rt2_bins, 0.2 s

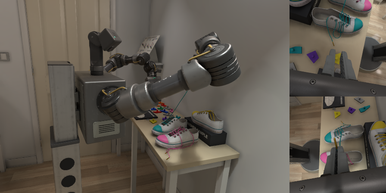R 480 -168 327, -1 62 -78, 100 2 0, 2. L 503 178 214, -3 -58 -81, -100 5 0, 12. Base. Camera -154 -898 507, 45 86 -25, 89 -46 4

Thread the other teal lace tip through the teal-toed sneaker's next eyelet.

0 125 102 166 152 129 128 255 128 128 128 128 128 128 226 128 128 128
